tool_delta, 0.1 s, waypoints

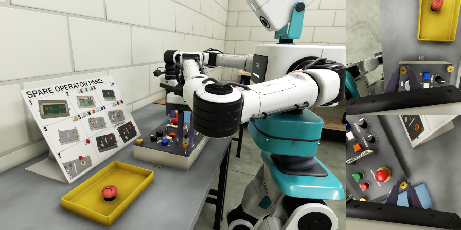R -1 314 1035, 0 100 0, -56 0 83, 24. L 53 315 699, 0 100 0, -97 0 24, 24. Base. Camera 407, 1 30 96, 100 -3 0

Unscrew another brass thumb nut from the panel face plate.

R464529492500500574476 L536505494500500574476 B500500500
